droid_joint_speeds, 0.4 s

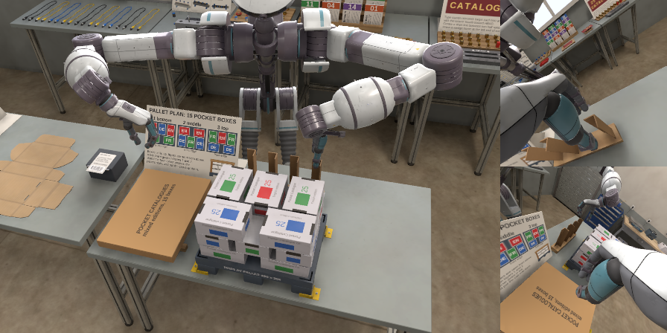R joints 150 95 -111 119 124 -80 -57, 475 -421 1086, 0 0 -100, 12 99 0, 20, tips 22 38 153, 30 78 155, 6 78 154. L joints 131 50 -112 129 124 -91 -117, 418 188 972, 0 -1 -100, 98 -19 0, 58, tips 21 -1 154, 30 -78 154, 6 -79 154. Torso joints 436. Base. Camera 1657 38 2035, -74 -6 -67, -4 100 -5

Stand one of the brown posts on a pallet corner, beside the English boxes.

[0.00, 0.00, 0.00, 0.00, 0.00, 0.00, 0.00, 0.83, 0.000, 0.000, 0.000, 0.000, 0.000, 0.000, 0.000, 0.000, 0.000, -0.05, -0.02, -0.02, 0.05, -0.10, 0.00, -0.03, 0.58, 0.000, 0.004, -0.006, 0.000, -0.012, 0.005, 0.000, -0.002, 0.003, 0.000, 0.000, 0.000, 0.000]
